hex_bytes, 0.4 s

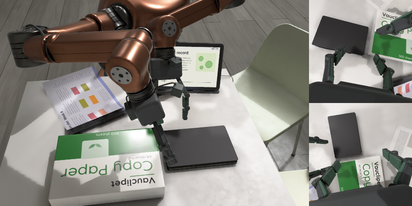R 39 600 481, 34 94 -2, 21 -10 -97, 138. L 50 648 623, 6 85 -53, -100 2 -9, 97. Camera 727, 1 69 72, 100 -1 0

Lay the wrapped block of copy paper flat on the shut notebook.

2E286E77490C70A44B0008AF92F8676987D6A1600E
